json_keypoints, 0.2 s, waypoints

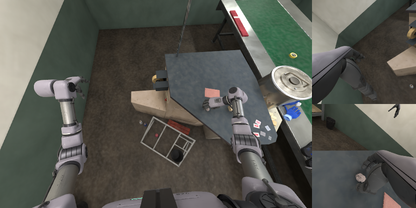R 448 -456 1025, 0 0 -100, 14 99 0, 48, tips 15 15 124, 23 78 126, 5 79 125, -14 79 122, -35 79 109. L 593 425 1229, 0 0 -100, -100 0 0, 96, tips 15 12 123, 26 -105 124, 5 -106 125, -16 -106 122, -40 -102 103. Base. Camera 216 -5 1826, 36 -3 -93, -9 -100 0
{"right": {"points": [448.1, -456.7, 1145.1, 443.6, -490.0, 1025.0, 453.1, -422.7, 1025.2], "thumb": [15.1, 15.4, 124.1], "index": [23.3, 78.3, 125.7], "middle": [5.0, 78.6, 125.3], "ring": [-13.6, 78.9, 121.8], "little": [-34.8, 79.1, 109.4]}, "left": {"points": [592.5, 424.7, 1349.5, 534.5, 424.7, 1229.5, 650.5, 424.7, 1229.5], "thumb": [15.0, 12.0, 123.1], "index": [25.9, -105.4, 124.4], "middle": [5.0, -106.2, 125.3], "ring": [-16.1, -106.3, 121.7], "little": [-39.7, -102.0, 103.2]}, "base": [0.0, 0.0, 0.000]}

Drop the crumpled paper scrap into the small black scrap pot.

{"right": {"points": [448.2, -456.6, 1139.1, 443.6, -490.0, 1019.0, 453.1, -422.6, 1019.2], "thumb": [15.0, 14.7, 124.4], "index": [23.4, 78.5, 125.7], "middle": [5.0, 78.8, 125.4], "ring": [-13.8, 78.7, 121.8], "little": [-34.9, 78.4, 109.4]}, "base": [0.0, -0.1, 0.000]}
